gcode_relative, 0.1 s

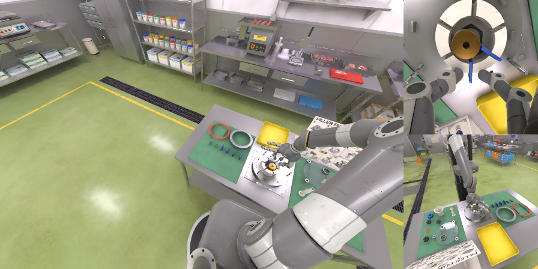R 579 -107 102, 6 8 -100, 58 81 10, 24, tips 0 -25 176, 30 121 160, 0 22 178, -30 125 157. Base. Camera 8 187 911, 55 25 -80, 41 -91 0

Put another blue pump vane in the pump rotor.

G91 G1 X7.5 Y-0.6 Z0.1 A0.0 B0.0 C0.0 S23.9
